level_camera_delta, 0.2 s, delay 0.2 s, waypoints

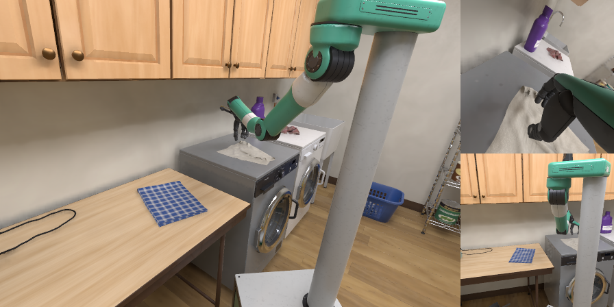R 98 457 1551, -2 100 2, 61 -1 79, 56, tips 21 20 153, 30 96 154, 6 96 154. Camera 1393, 3 35 94, 100 -8 0

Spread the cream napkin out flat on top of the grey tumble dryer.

R464468436499508499501t500499500i500500500m500500500
